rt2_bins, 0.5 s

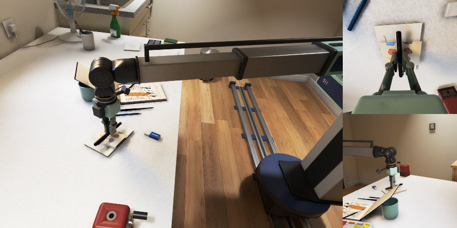R 1052 278 43, 0 0 -100, -91 42 0, 11. Camera 844 788 564, -1 -77 -63, -99 -7 9

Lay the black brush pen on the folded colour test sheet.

0 128 128 120 128 128 128 254
